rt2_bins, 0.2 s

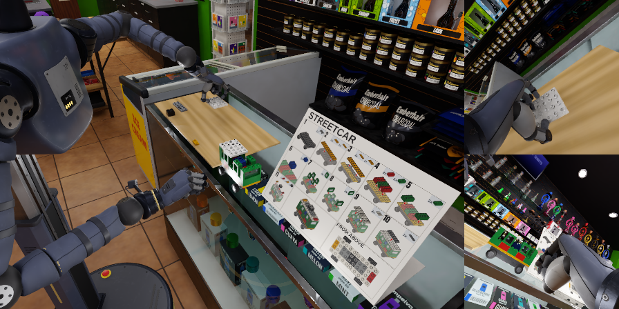R 452 -48 73, 78 37 -50, 45 21 87, 0, tips 21 44 80, 17 46 124, 6 43 74, -10 40 66, -22 39 60. L 473 428 110, 0 0 -100, -87 -50 0, 33, tips 15 -15 108, 15 -81 111, 7 -44 65, -10 -42 59, -21 -41 53. Base. Camera 511 -748 674, 2 82 -58, 100 -3 0

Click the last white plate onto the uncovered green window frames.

0 128 128 128 128 128 128 255 128 128 128 128 128 128 128 128 128 128 128 128 128 128 128 137 92 133 128 128 127 208 128 128 128 128 128 128 128 128 128 128 128 128 128 128 128 128 128 128
